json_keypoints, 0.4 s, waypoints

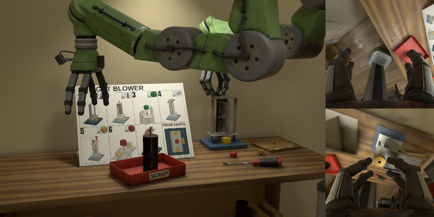R 577 -381 1081, -15 3 -99, -23 -97 0, 32, tips 18 -24 146, 18 24 147, -18 24 147, -18 -24 147. L 516 280 1113, 0 0 -100, 45 -89 0, 126, tips 18 74 147, 18 -74 147, -18 -74 147, -18 74 147. Base. Camera -372 916 1298, 68 -71 -18, -72 -69 0
{"right": {"points": [594.9, -385.0, 1199.8, 583.1, -355.5, 1081.2, 571.3, -406.4, 1081.2], "thumb": [18.4, -24.0, 146.4], "index": [18.4, 24.2, 146.7], "middle": [-18.4, 24.1, 146.7], "ring": [-18.4, -24.3, 146.8]}, "left": {"points": [516.4, 279.9, 1233.1, 548.8, 214.2, 1113.2, 483.5, 345.0, 1113.0], "thumb": [18.4, 74.0, 146.6], "index": [18.4, -74.1, 146.5], "middle": [-18.4, -74.1, 146.5], "ring": [-18.4, 74.1, 146.5]}, "base": [0.0, 0.0, 0.000]}

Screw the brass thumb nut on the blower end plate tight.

{"right": {"points": [595.1, -385.4, 1200.3, 584.1, -365.8, 1081.7, 573.0, -390.0, 1081.7], "thumb": [18.4, -7.8, 141.3], "index": [18.4, 0.5, 138.7], "middle": [-18.4, 1.3, 138.9], "ring": [-18.4, -1.0, 139.0]}, "left": {"points": [516.3, 279.9, 1233.1, 548.7, 214.2, 1113.2, 483.5, 345.0, 1113.0]}, "base": [0.1, 0.0, 0.000]}
